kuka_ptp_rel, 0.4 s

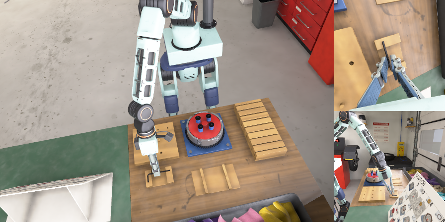R joints 23 49 -5 94 34 23 -146, 604 -237 35, 34 0 -94, 94 1 34, 11. Torso joints 430. Base. Camera 1023 -134 903, -63 -2 -77, 13 98 -13

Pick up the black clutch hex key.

PTP_REL {A1 0.19, A2 0.54, A3 0.28, A4 -0.19, A5 0.04, A6 -0.36, A7 -0.14}
